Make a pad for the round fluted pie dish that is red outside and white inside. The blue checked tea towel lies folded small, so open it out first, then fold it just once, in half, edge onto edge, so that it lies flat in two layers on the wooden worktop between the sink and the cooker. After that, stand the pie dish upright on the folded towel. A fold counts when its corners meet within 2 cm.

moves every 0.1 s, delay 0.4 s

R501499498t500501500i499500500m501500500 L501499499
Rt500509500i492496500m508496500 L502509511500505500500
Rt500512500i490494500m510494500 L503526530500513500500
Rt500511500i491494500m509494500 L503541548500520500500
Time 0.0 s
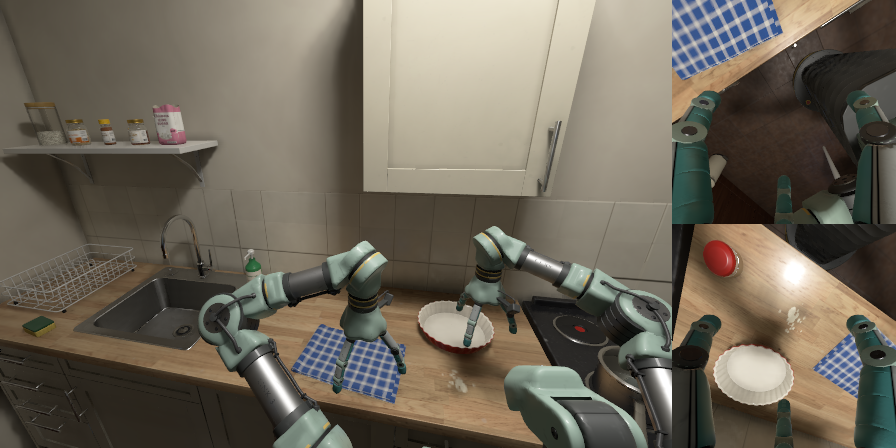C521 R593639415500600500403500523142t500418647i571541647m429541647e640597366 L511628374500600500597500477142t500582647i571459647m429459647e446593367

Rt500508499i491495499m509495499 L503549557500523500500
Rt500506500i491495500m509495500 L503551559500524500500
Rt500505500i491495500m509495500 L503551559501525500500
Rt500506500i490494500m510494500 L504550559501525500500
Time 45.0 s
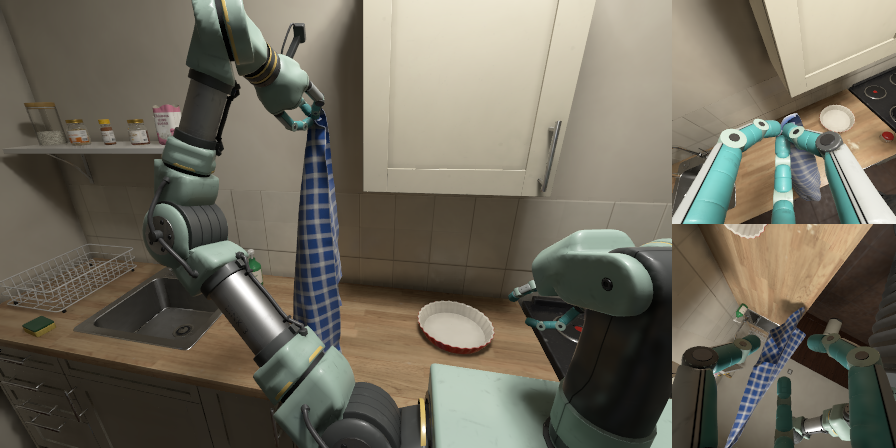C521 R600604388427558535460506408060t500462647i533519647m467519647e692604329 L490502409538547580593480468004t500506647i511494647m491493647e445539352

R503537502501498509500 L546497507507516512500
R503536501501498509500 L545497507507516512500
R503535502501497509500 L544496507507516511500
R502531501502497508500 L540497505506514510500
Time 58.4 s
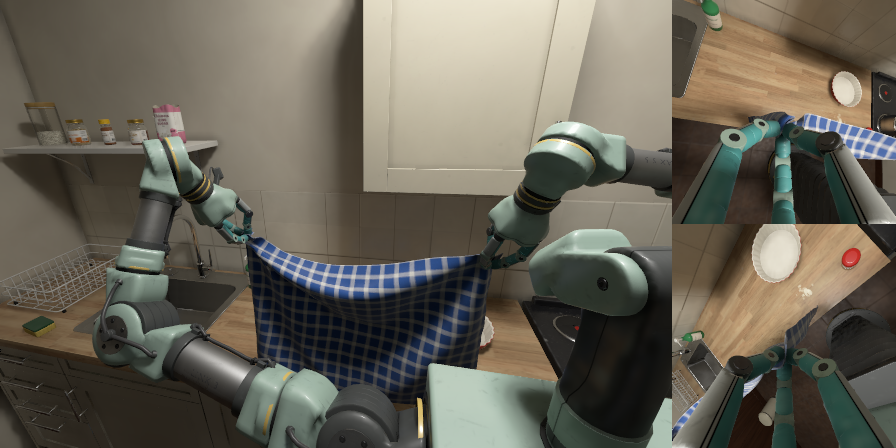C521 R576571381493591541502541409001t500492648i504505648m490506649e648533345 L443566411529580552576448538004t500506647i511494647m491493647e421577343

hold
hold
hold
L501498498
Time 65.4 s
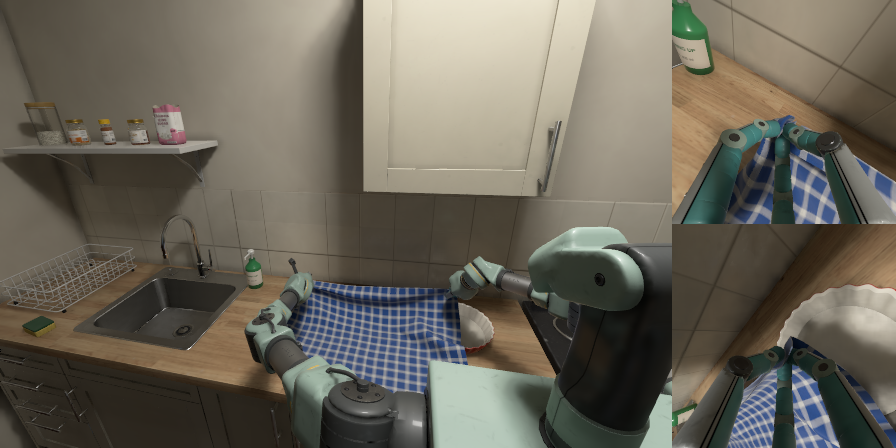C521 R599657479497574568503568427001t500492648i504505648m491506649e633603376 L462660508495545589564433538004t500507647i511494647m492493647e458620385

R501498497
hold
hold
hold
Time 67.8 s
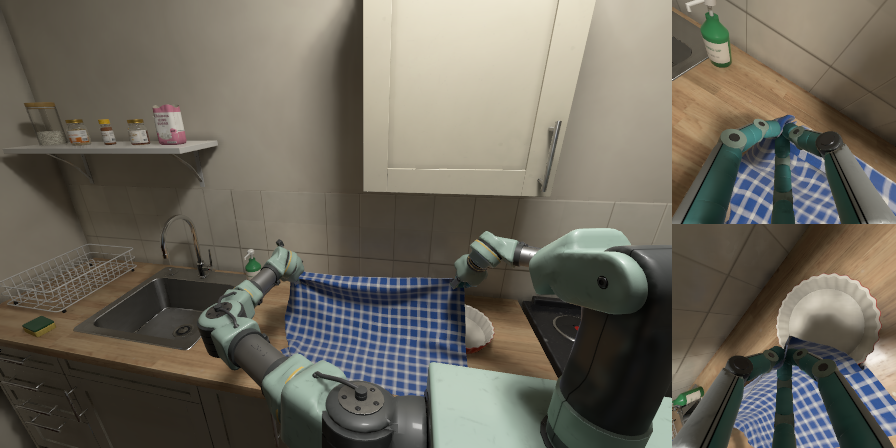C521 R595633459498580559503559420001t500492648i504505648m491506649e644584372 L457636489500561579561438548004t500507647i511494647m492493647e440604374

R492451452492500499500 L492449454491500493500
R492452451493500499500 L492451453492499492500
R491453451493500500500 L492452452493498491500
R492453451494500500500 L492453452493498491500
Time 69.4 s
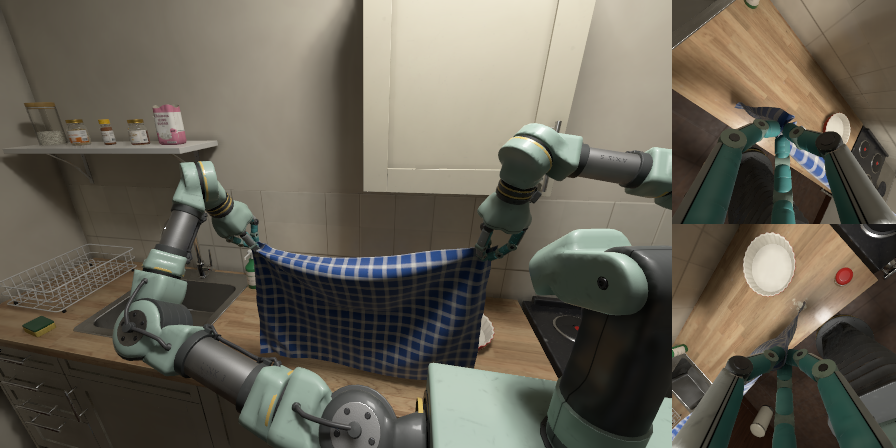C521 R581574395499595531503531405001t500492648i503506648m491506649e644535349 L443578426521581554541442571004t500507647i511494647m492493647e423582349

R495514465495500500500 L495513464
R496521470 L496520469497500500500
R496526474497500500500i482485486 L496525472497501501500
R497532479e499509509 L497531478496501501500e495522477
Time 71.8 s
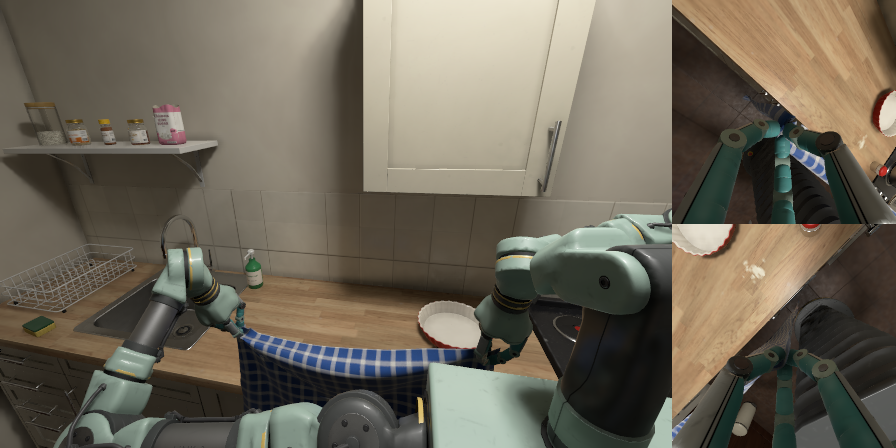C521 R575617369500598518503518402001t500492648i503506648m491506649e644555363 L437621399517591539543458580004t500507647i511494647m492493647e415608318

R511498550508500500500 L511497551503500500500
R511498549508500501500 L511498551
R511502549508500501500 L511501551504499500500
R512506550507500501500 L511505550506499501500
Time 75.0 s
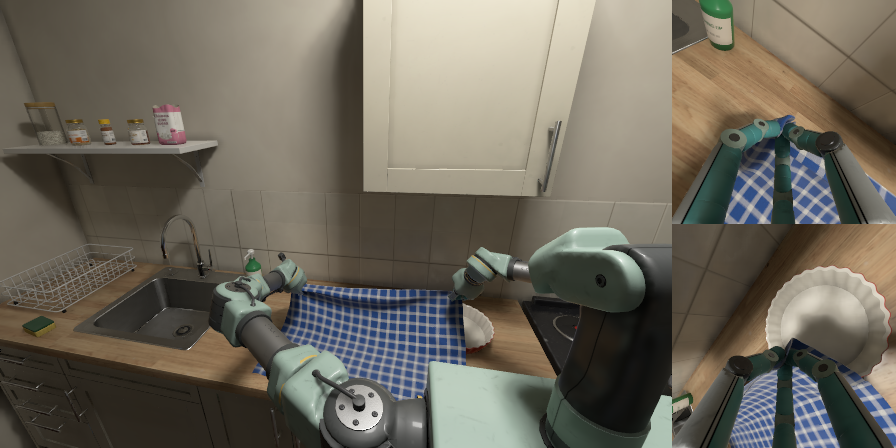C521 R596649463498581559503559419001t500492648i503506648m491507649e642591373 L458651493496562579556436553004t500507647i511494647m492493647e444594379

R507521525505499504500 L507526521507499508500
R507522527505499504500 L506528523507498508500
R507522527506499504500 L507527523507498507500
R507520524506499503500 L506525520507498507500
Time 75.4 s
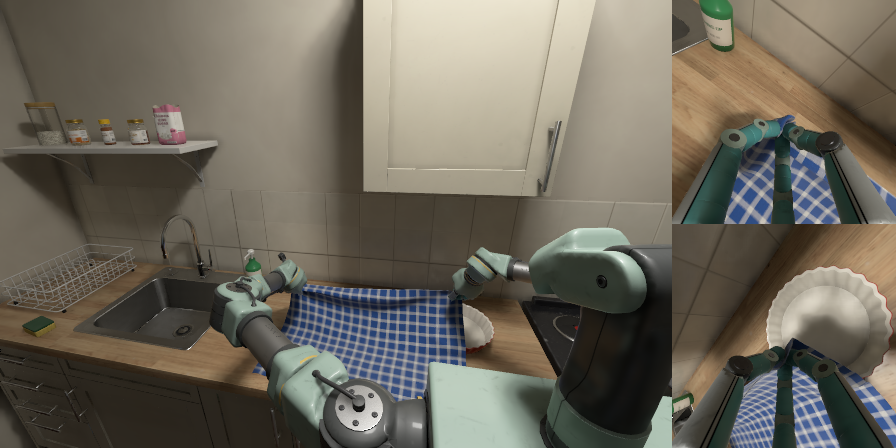C521 R597649464498580560502560420001t500492648i503506648m491507649e642592373 L458652494496561579557436552004t500507647i511494647m492493647e444595380

R505513515 L504517512
R503505506503500501500
R501500499 L501499499
L501497497501500501500
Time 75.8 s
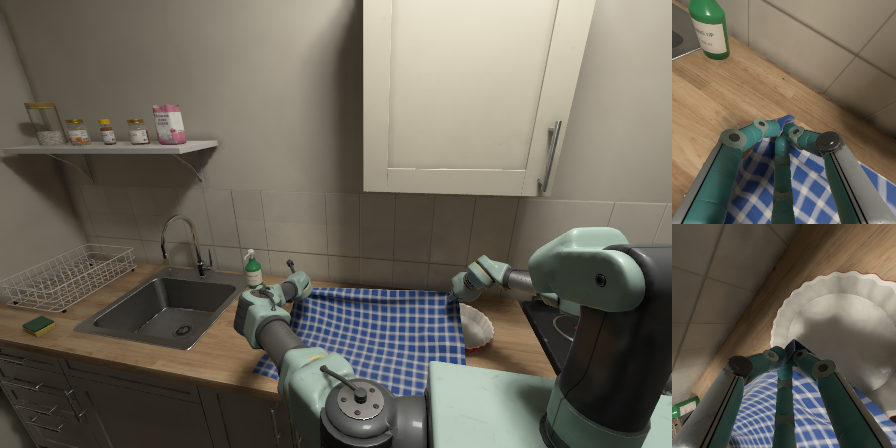C521 R599658476493576565500565424001t500492648i503506648m491507649e636603375 L461663504488552584562437547004t500507647i511494647m492493647e456607388

hold
hold
hold
hold
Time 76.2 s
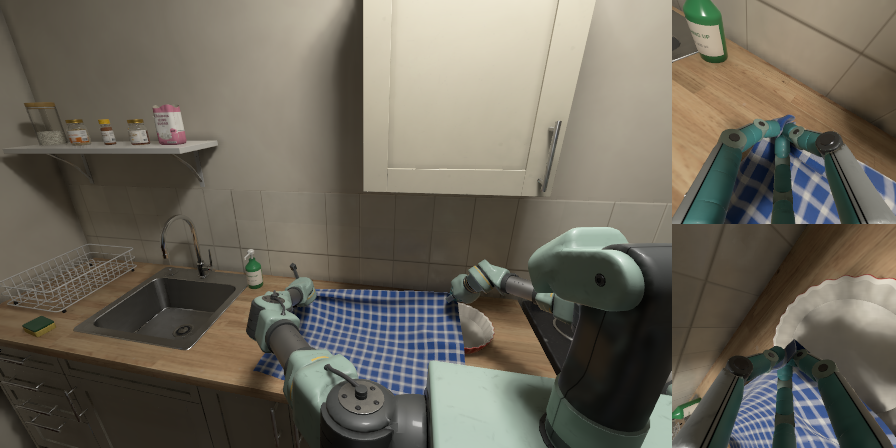C521 R600660478492574566500567425001t500492648i503506648m491507649e635605375 L461666505487550585563437546004t500507647i511494647m492493647e459610389

hold
R500497497 L501498496
R500496496 L501497495
hold
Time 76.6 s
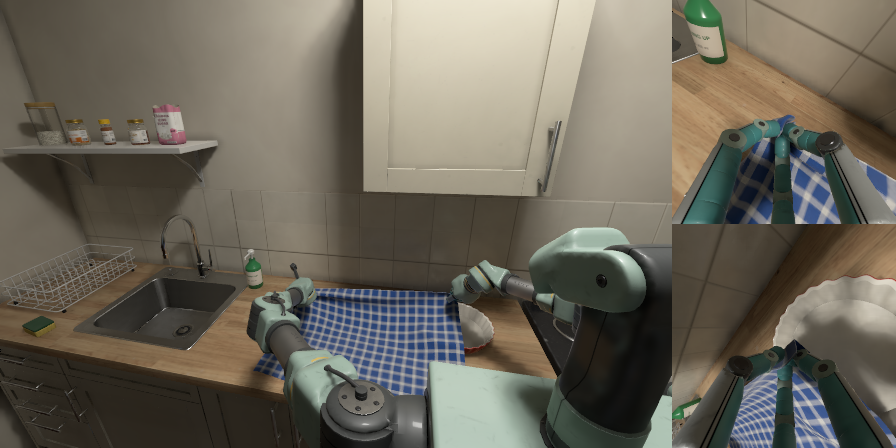C521 R600660478492574567500567426001t500492648i503506648m491507649e635605375 L461666505487550586563438546004t500507647i511494647m492493647e459610389

hold
hold
hold
hold
hold
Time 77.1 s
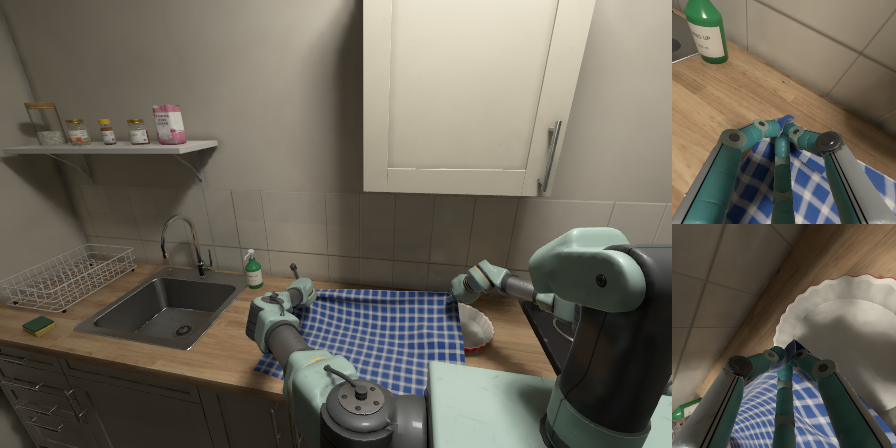C521 R600660478492574567500567426001t500492648i503506648m491507649e635605375 L461666505487550586563438546004t500507647i511494647m492493647e458610388

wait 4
R501489481498502497500 L503485490498503499500
R502481465496505494500 L505473482495507498500e482471492
R502473451495508492500 L505464474493510498500e474460486
R501474446495510492500 L504465468492511497500e474460484
R497477444495511493500e506478498 L500472463491512495500e473464479
R493481443494513494500e500468499 L495479458490513493500e473472474
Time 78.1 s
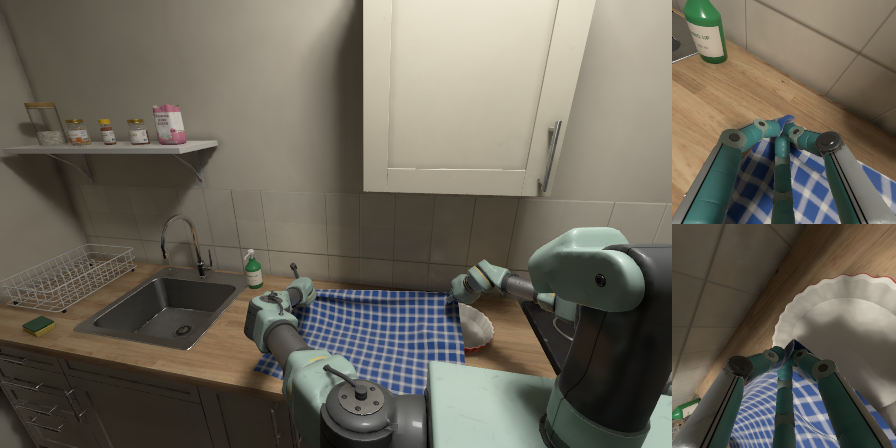C521 R599659475494575566500566425001t500492648i503506648m491507649e636604375 L461664504488551585564438546004t500507647i511494647m492493647e458609388

R489487444494514496500e494469500 L490487455489514491500e470485469
R487490444495514497500 L489492453488515490500
R486497443496514498500 L488497451488516489500
R485502443497514499500 L489501450489517488500
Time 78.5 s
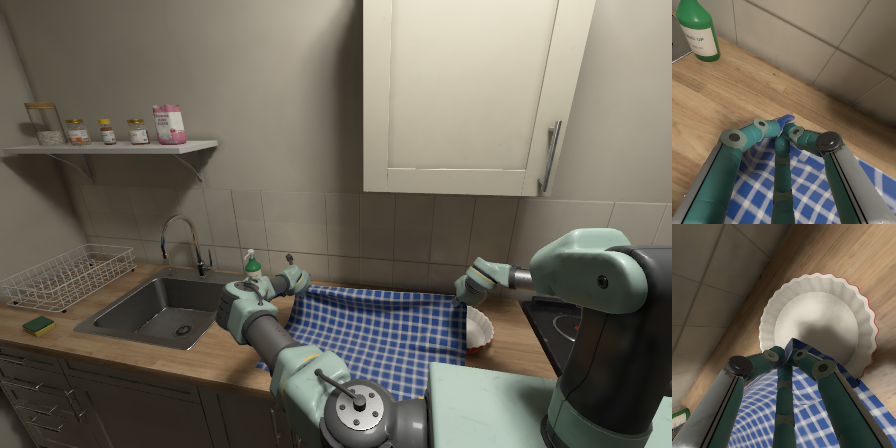C521 R599650458508578561497562421001t500492648i503506648m491507649e644593373 L462653494501559581567440543004t500506647i511494647m492493647e447596382

R486508443499514499500 L489506450490518487500
R486513444500513499500 L489510451491518487500
R486519445501512499500e474495506 L488515452491517487500
R487524447501510499500e469499507 L488520454491516488500
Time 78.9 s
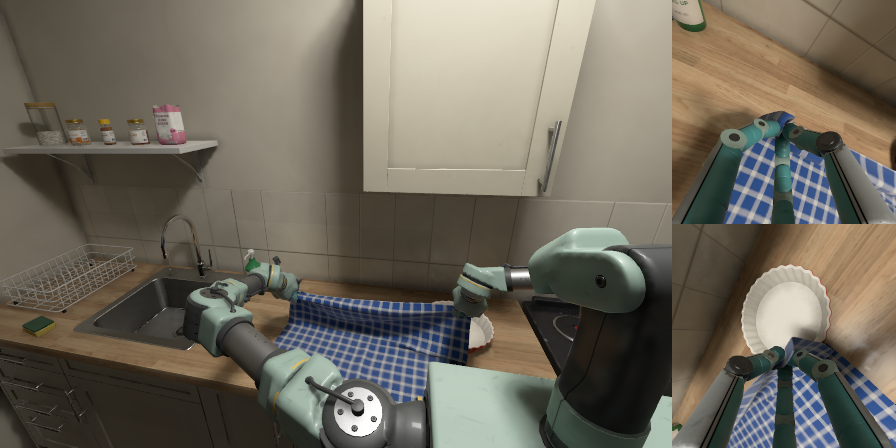C521 R593648437521581555485558420001t500492648i503506648m491507649e641581373 L456652476523569568567438540004t500506647i511494647m492493647e433593368

R487530450501508498500e467501507 L489525457491515489500
R489535453501507498500e464507507 L490529460492513491500
R490538458501505498500 L491531464494511492500
R492539464501503498500 L492531468495508492500
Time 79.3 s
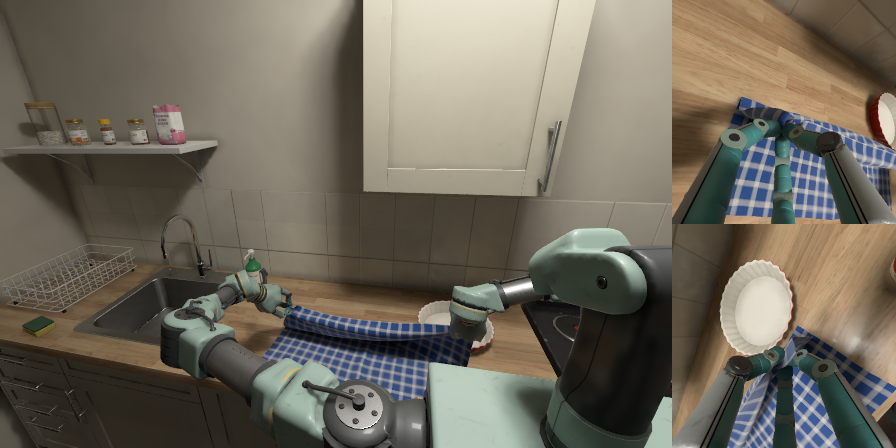C521 R588653420528581552475559423001t500492648i503506648m491507648e637580374 L453657462543571555566433535004t500506647i511494647m492493647e428596361

R493538469501502499500 L493529473496506493500
R495537474501501499500 L495529477497504494500
R496534479 L497527481499503495500
R497531483501500499500 L498526484500502495500
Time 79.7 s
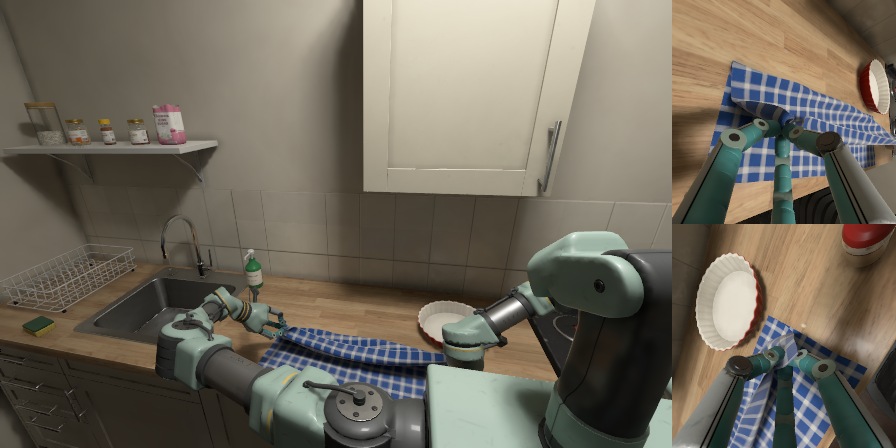C521 R583667404535579551470561426001t500492648i503506648m491507648e623583377 L448669447559570540563429532004t500506647i511494647m492493647e427602358

R498528487 L498523487
R498525490502500499500 L499522489501500497500
R499517494 L500515493
R500509496 L501508495
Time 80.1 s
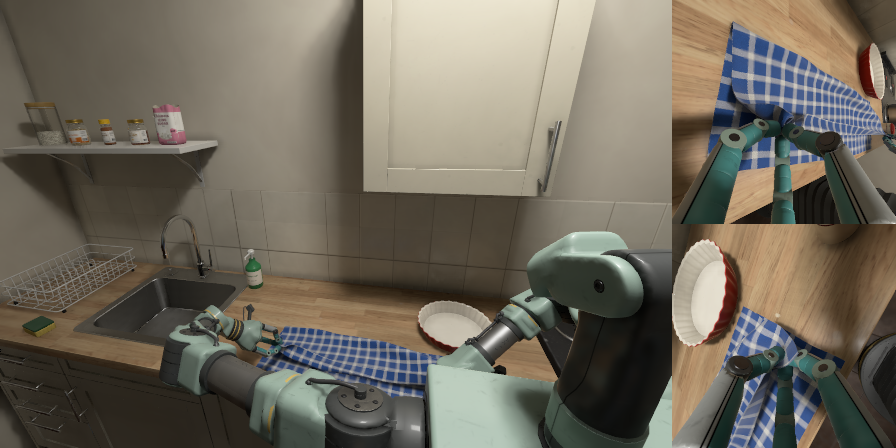C521 R581679397536578552470562427001t500492648i503506648m491507648e616593379 L446679441566566536559425531004t500506647i511494647m492493647e428608359

R501502498
hold
hold
hold
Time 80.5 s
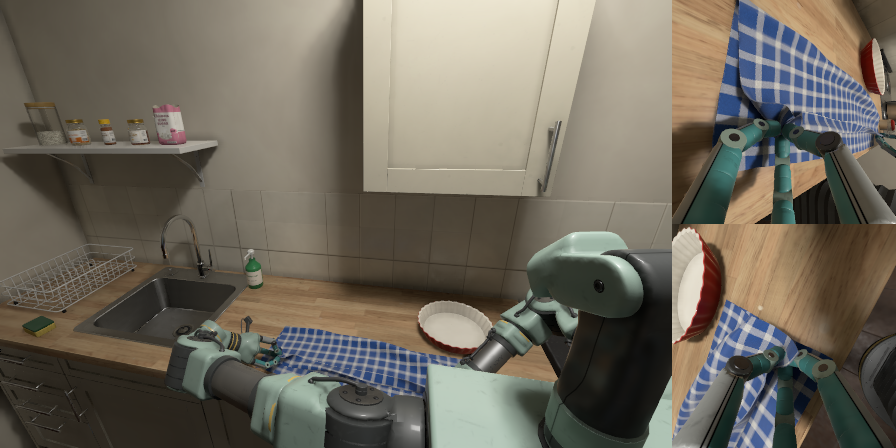C521 R580686394537576553471563428001t500492648i503506648m491507648e613599379 L446685439567564536557423530004t500506647i511494647m492493647e429612359

hold
L501498499
R501499500 L502498500
hold
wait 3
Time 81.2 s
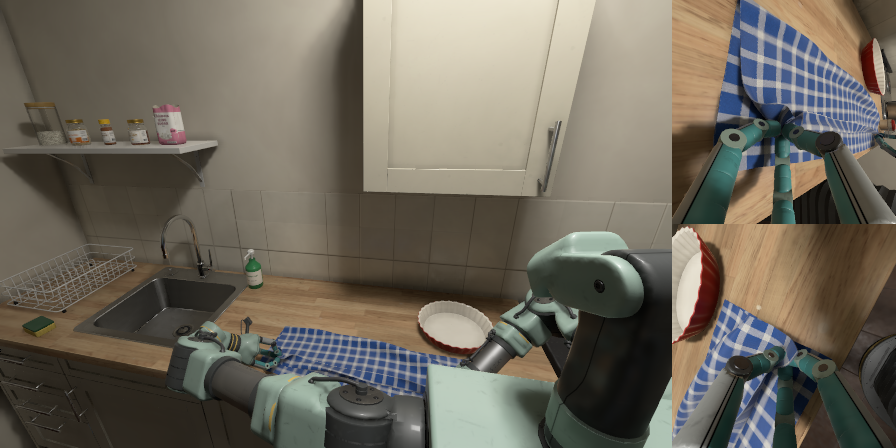C521 R580687394537577553471563428001t500492648i503506648m491507648e613599379 L446685438567564536557423530004t500506647i511494647m492493647e430612360

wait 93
R503485504498498499500 L501488509
R504472509496495498500 L500478520499500501500e516496523
R506460515495493498500 L501470529499500502500
R507459517495493498500 L503468531500499503500
R508459521496493498500 L505470529501498504500
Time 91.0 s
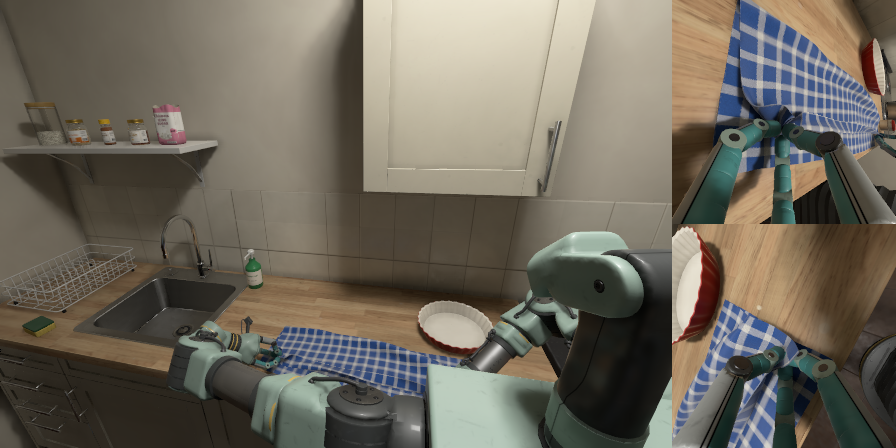C521 R580687395537577553471563428001t500492648i503506648m491507648e613599379 L446685439567564536557423530004t500506647i511494647m492493647e430612360

R508460524497492498500 L506471527503496504500
R508460528497491498500 L506472525504495504500
R510461530497491499500 L508472525506494504500
R510461531497491499500 L509473524506494505500
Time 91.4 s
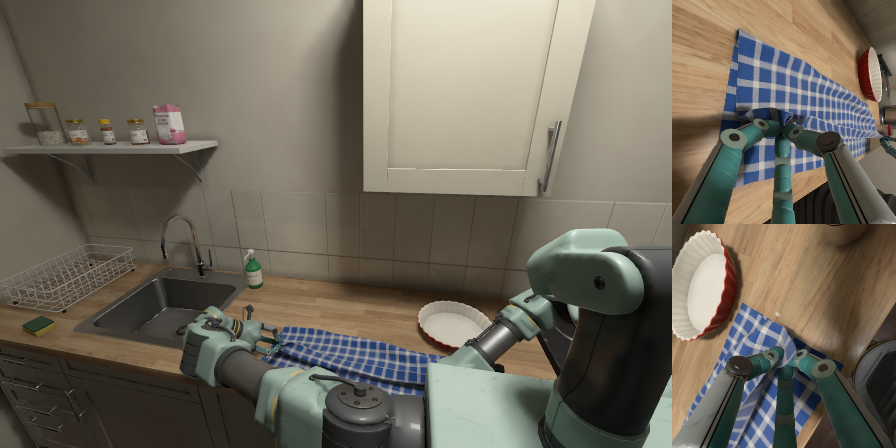C521 R582676399535578551477560423001t500492648i503506648m491507648e618590378 L446678447566566536558425531004t500506647i511494647m492493647e434610367

R510463530498491499500 L509474523506493505500
R508474521 L507481516
hold
R502495501500499500500
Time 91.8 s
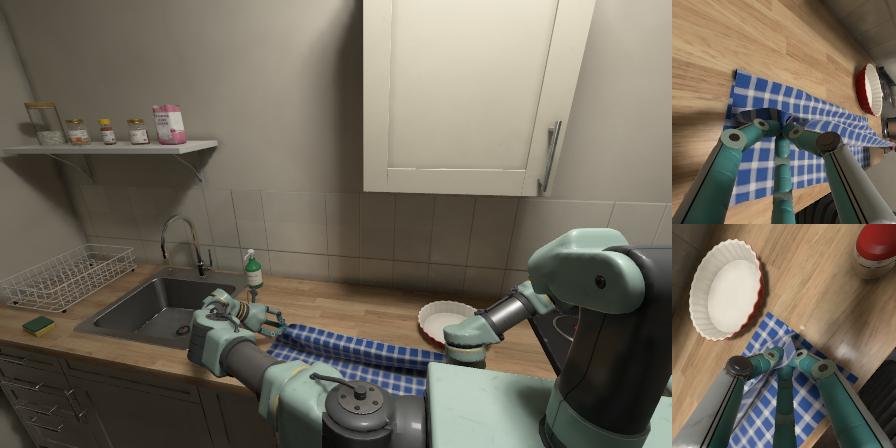C521 R585663408532580551486557419001t500492648i503506648m491507648e626579376 L448669457561567542560426531004t500506647i511494647m492493647e436606369

R500498499 L500498498501500500500
hold
hold
L502497498
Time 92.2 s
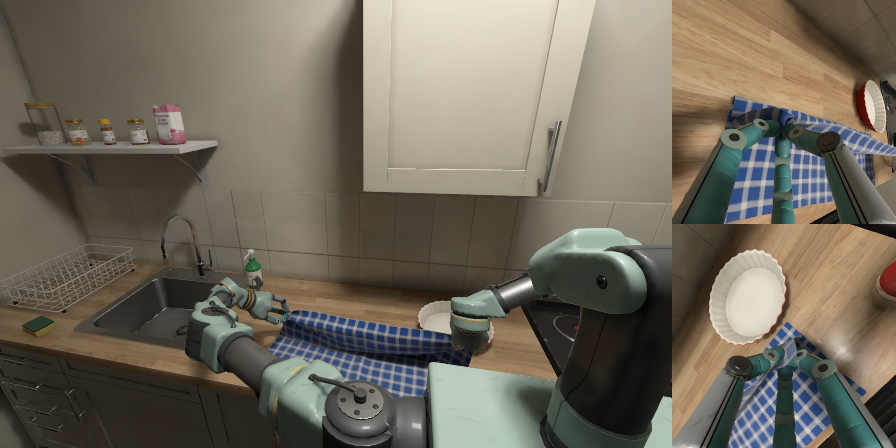C521 R588654416528581552493555417001t500492648i502506648m491507648e632573374 L450663464556567549561427531004t500506647i511494647m492493647e435602369

hold
R502499498
R502499498
L502498498
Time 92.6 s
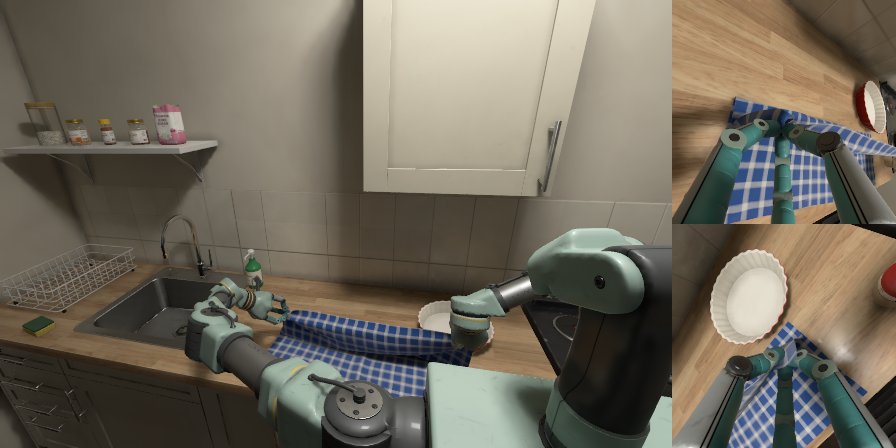C521 R587654417528581552493555417001t500492648i502506648m491507648e632572374 L450663464556567549561427530004t500506647i511494647m492493647e435602369

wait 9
R505492508500499501500 L507494513503494504500
R509484518500497502500 L513491529507489508500
R513479527500496503500 L519488542510484512500
R514480529500495504500 L520489544511483513500
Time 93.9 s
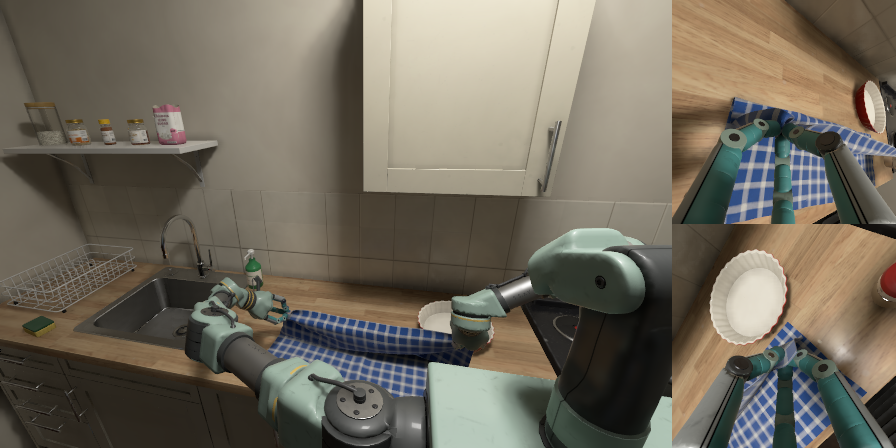C521 R588654416528581552493555417001t500492648i502506648m491507648e632572374 L450662464556567549561427530004t500506647i511494647m492493647e435602369

R514484529500495504500 L519491544511482513500
R512487529501496504500 L517494542511482513500
R510491526501497503500e507504499 L514496537511484512500e529483531
R508494522501497502500e505506500 L512497532510486510500
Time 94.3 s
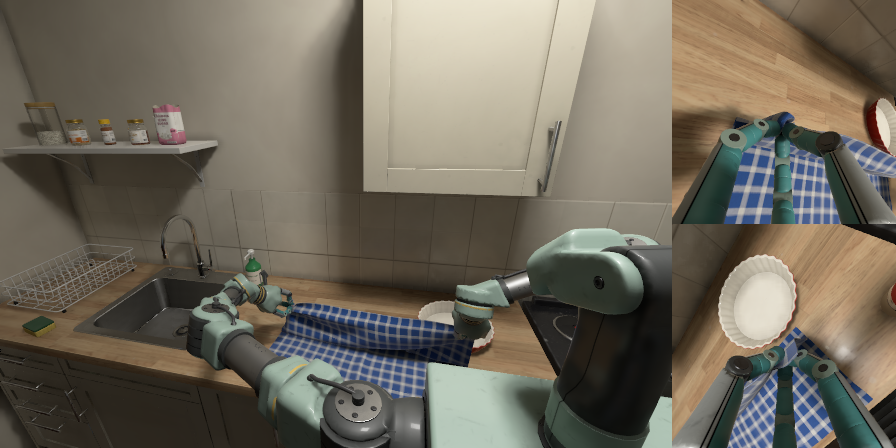C521 R590649423525581553495555417001t500492648i502506648m491507649e636571372 L454661474543567560563430533004t500506647i511494647m492493647e436601370

R507496517e503505500 L510497525508489509500
R506497511501499501500 L507495516506492506500
R504498504 L503495504
R501498494500501500500 L497496490500501499500
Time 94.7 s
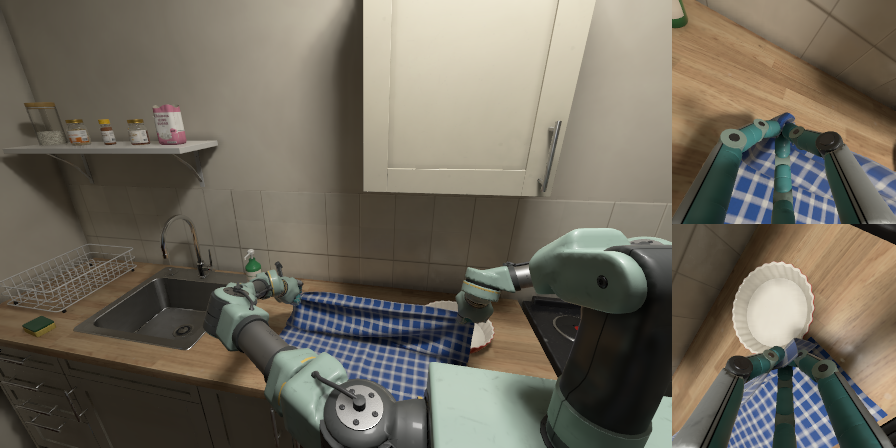C521 R594646433519582554496555417001t500492648i502506648m491507649e642572371 L459660489521563575566435537004t500507647i511494647m492493647e442596378

R498499486500501499500 L494496480497505497500
R495499481500502498500 L489495473495508495500
R493501475500503497500 L487494465493511493500
R492504469499504497500 L486495459491514490500
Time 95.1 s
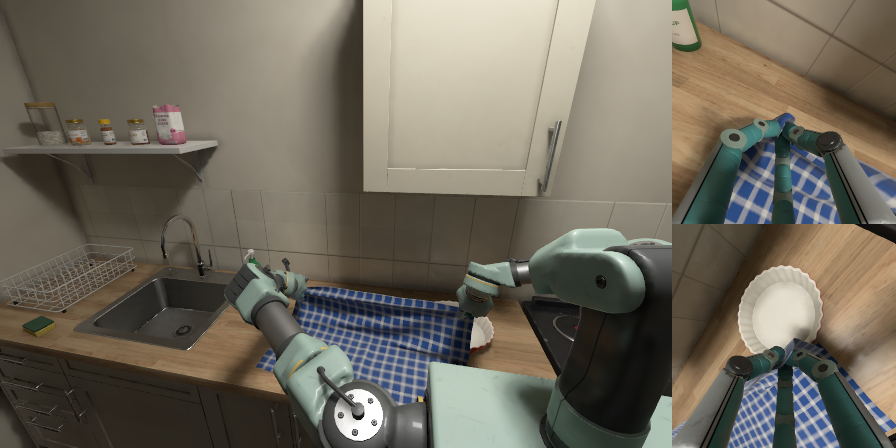C521 R595645437517582555497556417001t500492648i502506648m491507648e643573370 L461659495511559580567436537004t500507647i511494647m492493647e453588386

R492509464499504496500 L486498455490517488500
R491513461499504496500 L487501454490518487500
R490516460499504495500 L487506456490517487500
R489519460499504496500 L488509458490516488500
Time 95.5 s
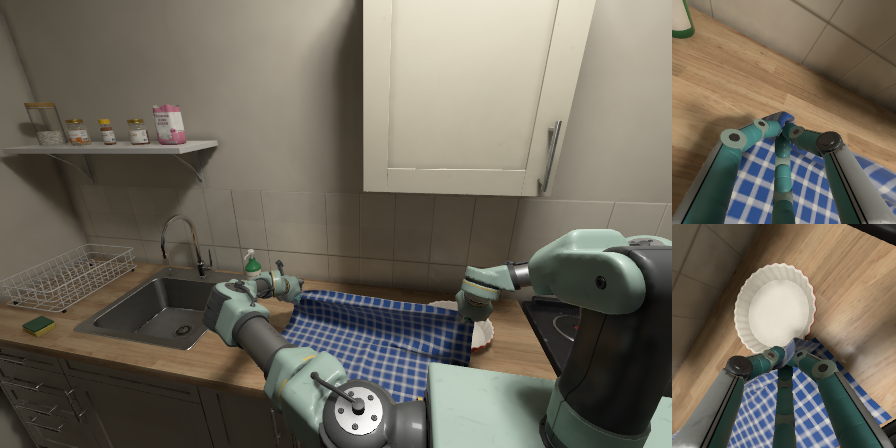C521 R593645431520582554496556417001t500492648i502506648m491507648e641571370 L458658487522563575567434535004t500507647i511494647m492493647e443594378

R489522462499504496500 L489512463491514489500
R490524465500504497500 L491513467492512490500
R491527468500504497500 L493515472494509492500
R493529470501504497500 L495516475494508493500
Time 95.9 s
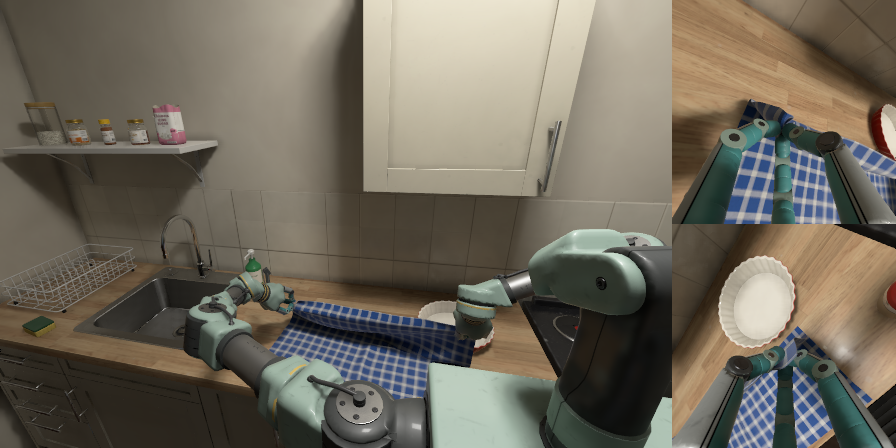C521 R589650419526581552495555417001t500492648i502506648m491507648e636570372 L453660473544567560564430532004t500507647i511494647m492493647e435600369

R493529471501504498500 L495517476495507494500
R493528472501503498500 L496515478495506494500
R495519480 L497510484497504496500
hold
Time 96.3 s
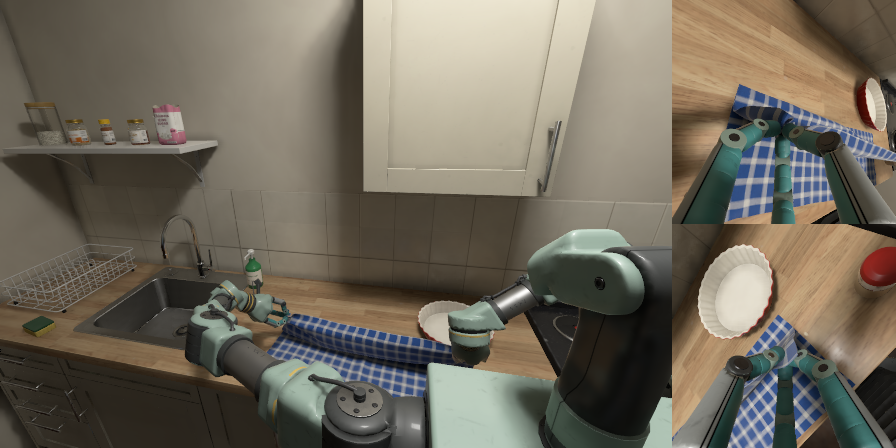C521 R585659407532580551493555417001t500492648i502506648m491507648e628574375 L450665462558567547560426530004t500506647i511494647m492493647e435604369

hold
L503498497
hold
hold
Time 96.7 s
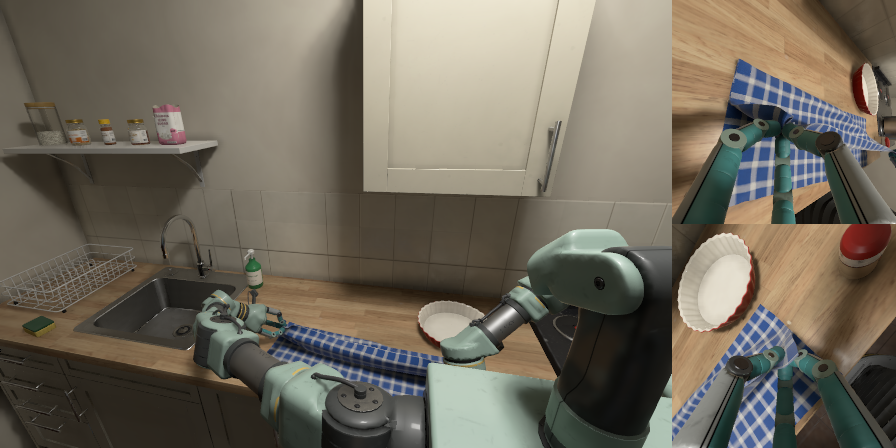C521 R583668400535579550492556418001t500492648i502506648m491507648e620580377 L448671456564565540558424530004t500506647i511494647m492493647e437609371

hold
R500498499 L501498497
hold
R500498499
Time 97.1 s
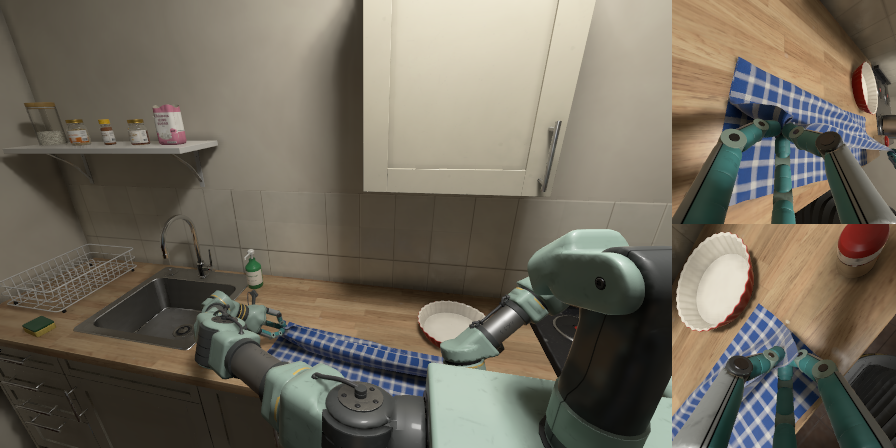C521 R583668399535579550492556418001t500492648i502506648m491507648e619581377 L448671456565565539558424530004t500506647i511494647m492493647e438609371

hold
hold
L502498497
hold
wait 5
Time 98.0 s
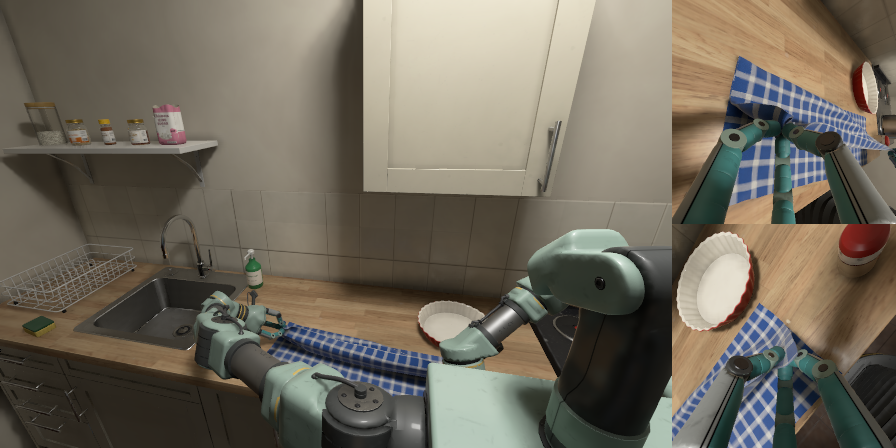C521 R583668399535579550492556418001t500492648i502506648m491507648e619581377 L448671456565565539558424530004t500506647i511494647m492493647e438609371

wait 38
R500509493501501500500 L501504492
R499520489501502500500 L500510487500500499500
R499528485502502500500 L499516483
R499529486502502500500 L499517483501500499500
R499527487 L499517485
R499525489502501500500 L500516487
R499523491502501499500 L500515490
R499520493 L500513491500500500500
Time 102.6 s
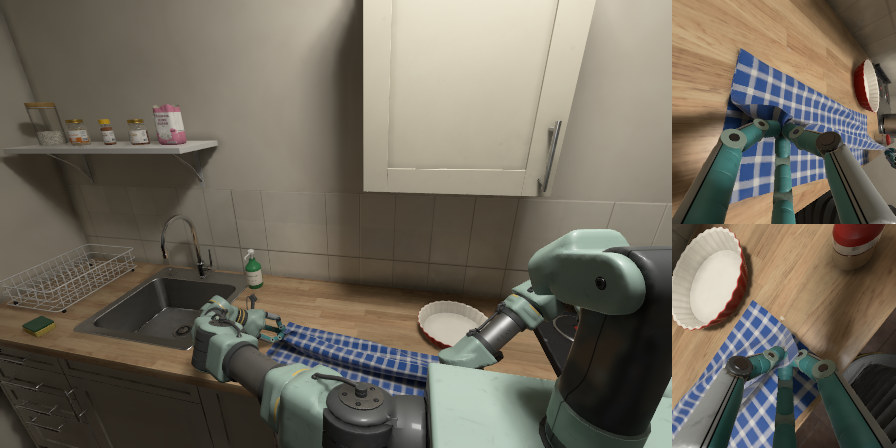C521 R582673397536578550490557418001t500492648i503506648m491507648e617585378 L447675453565565539557424530004t500506647i511494647m492493647e437611369

R500514495 L501509494
hold
hold
hold
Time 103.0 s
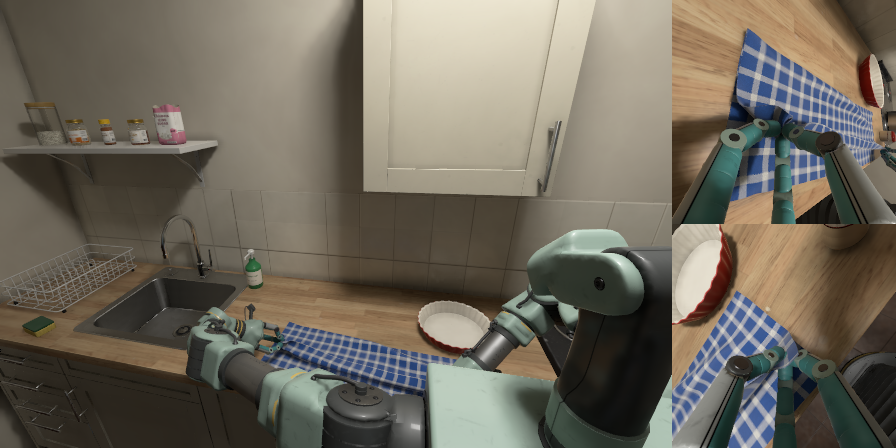C521 R581682393537577552490559420001t500492648i503506648m491507648e612593379 L446681449565564540557424530004t500506647i511494647m492493647e435614367

hold
hold
hold
hold
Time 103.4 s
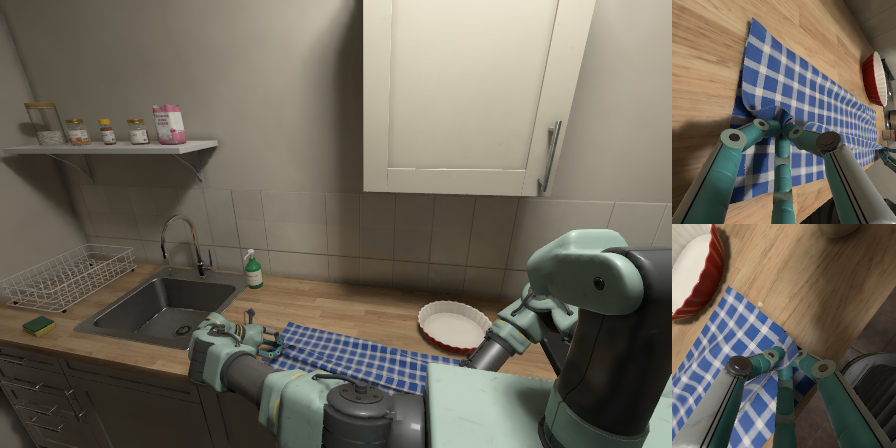C521 R581686392538577552490559420001t500492648i503506648m491507648e611597379 L446684448566564539557423530004t500506647i511494647m492493647e436615367

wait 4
Lt500496496i503498499m506505496
hold
Li503497500
Lt500495497i503497499
Li504498500
hold
Li504498500
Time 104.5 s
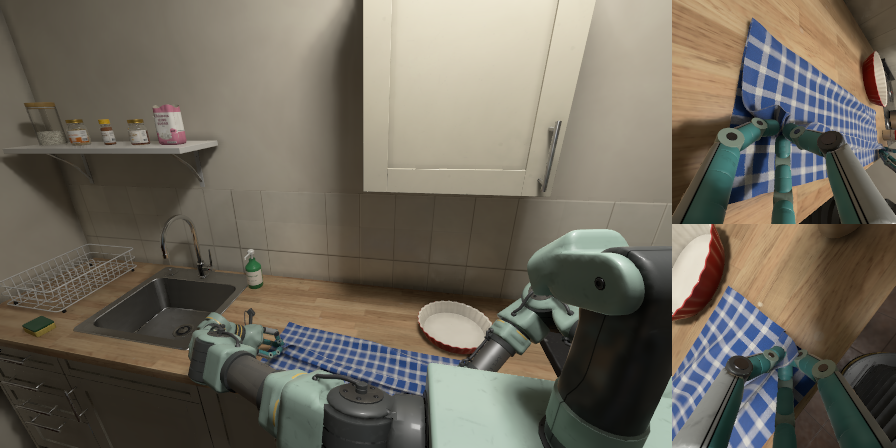C521 R581686392538577552490559420001t500492648i503506648m491507648e611597379 L446684448566564539557423530006t500507646i514493647m492494646e436615367

Li504498500
hold
Li504497500
Li505497500
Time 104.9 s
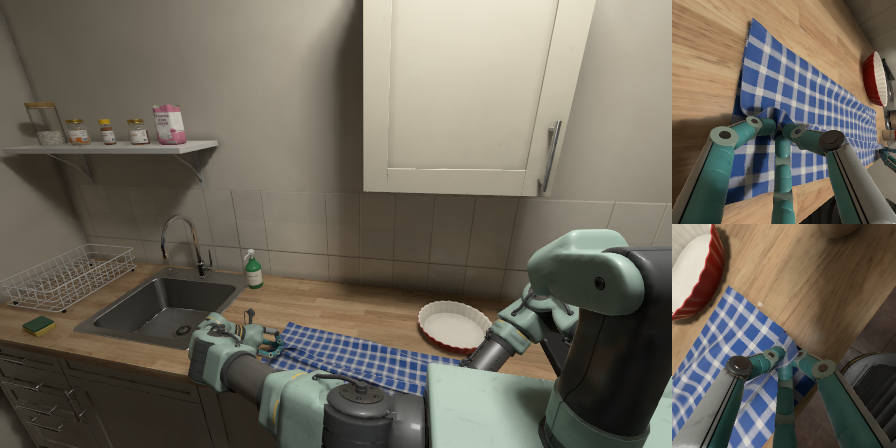C521 R581686392538577552490559420001t500492648i503506648m491507648e611597379 L446684448566564539557423530009t500507646i518490646m492494646e436615367

Li505497500
Li505497501
Li506497501
Li506497501
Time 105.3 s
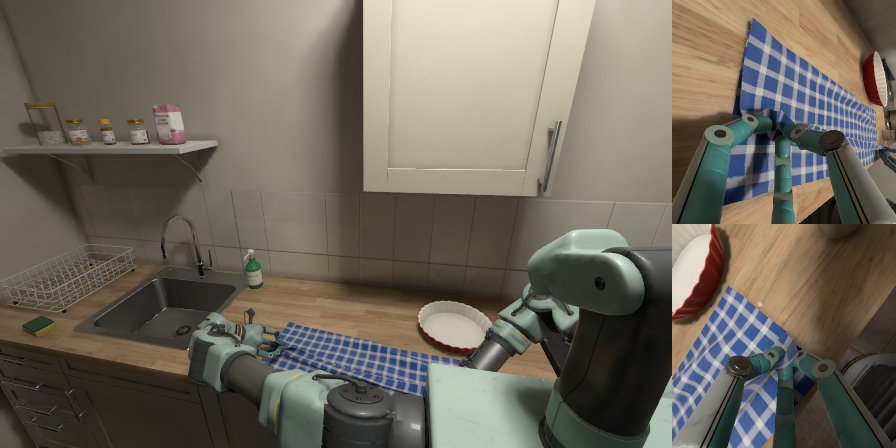C521 R581686392538577552490559420001t500492648i503506648m491507648e611597379 L446684448566564539557423530012t500507646i521488646m492494646e436615367

Li505497500
hold
hold
hold
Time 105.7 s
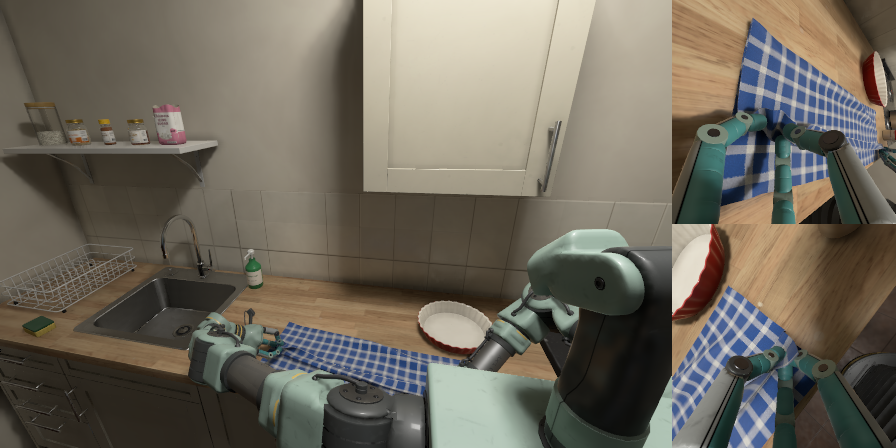C521 R581686392538577552490559420001t500492648i503506648m491507648e611597379 L446684448566564539557423530017t500507646i527484647m492494646e436615367

hold
L499497491
L497496484
L495497478
L495497477
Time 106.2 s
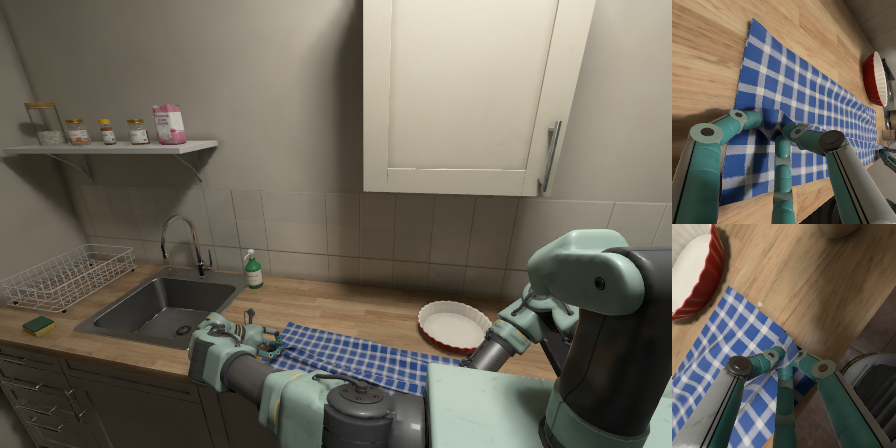C521 R581686392538577552490559420001t500492648i503506648m491507648e611597379 L446684448566564539557423530020t500507646i532481647m492494646e436615367

L495499478
L496500481
L498501486
hold
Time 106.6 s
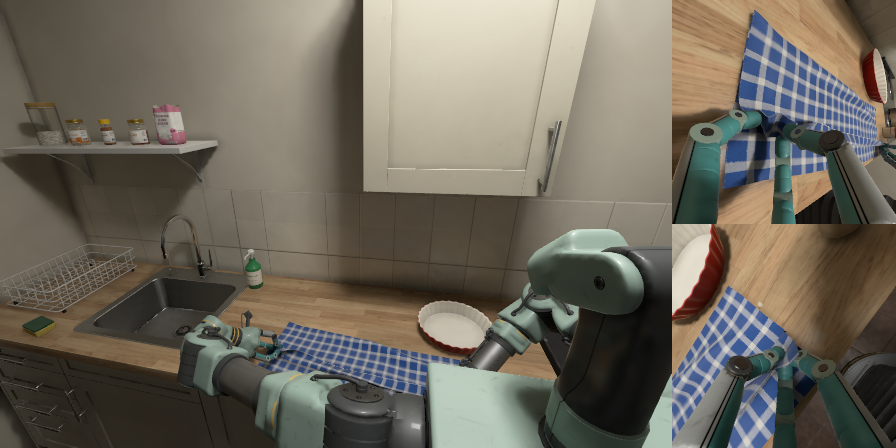C521 R581686392538577552490559420001t500492648i503506648m491507648e611597379 L444684444566564540557424530020t500507646i532481647m492494646e432614363

L501498497
hold
hold
hold
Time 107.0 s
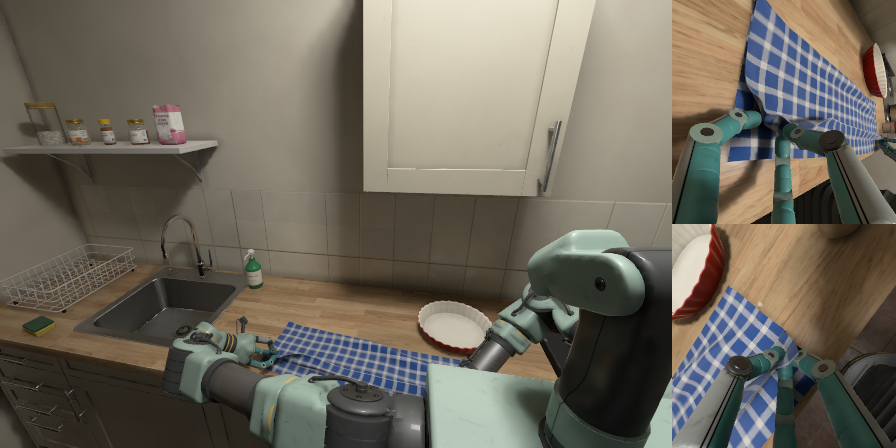C521 R581686392538577552490559420001t500492648i503506648m491507648e611597379 L442684438566564540557423530020t500507646i532481647m492494646e429612358

hold
hold
L501498499
hold
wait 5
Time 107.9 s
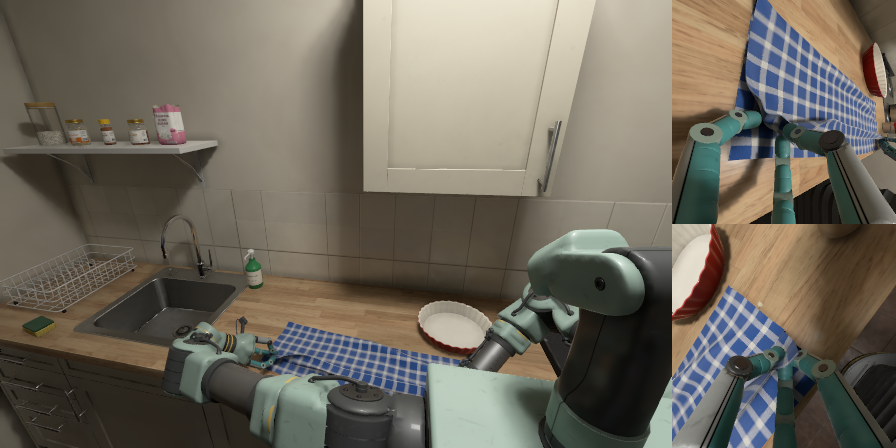C521 R581686392538577552490559420001t500492648i503506648m491507648e611597379 L442684438566564539557423530020t500507646i532481647m492494646e429612358

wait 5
R500500498500499499500 L499498497
R500501496500499498500 L496499496
R500501495500498497500 L494500495
R500501495500498497500 L494501495
hold
R500500498 L499499497
hold
